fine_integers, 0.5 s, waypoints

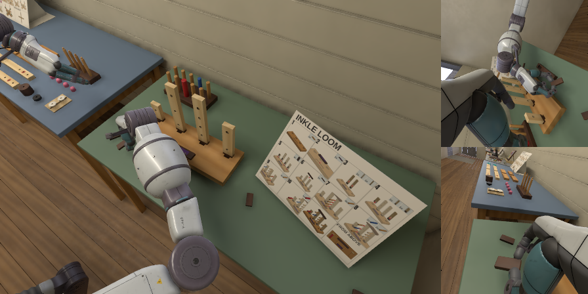R 629 254 857, -26 11 -96, 22 98 5, 8, tips 25 36 133, 27 76 135, 9 55 79. L 612 429 1080, 58 0 -81, -14 98 -10, 37, tips 21 -19 153, 21 -97 155, 9 -54 93. Base. Camera 545 -456 1637, 36 46 -81, 76 -65 -3
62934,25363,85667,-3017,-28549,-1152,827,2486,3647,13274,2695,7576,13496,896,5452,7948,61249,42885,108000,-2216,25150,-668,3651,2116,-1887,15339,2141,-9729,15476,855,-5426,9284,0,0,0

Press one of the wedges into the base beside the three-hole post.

67284,23841,87809,-934,-32183,-883,0,2479,4002,13100,2786,7041,13214,898,5573,7844,61242,42872,107995,-2214,25152,-663,3651,2118,-1896,15340,2139,-9720,15478,857,-5446,9251,-1,-2,0
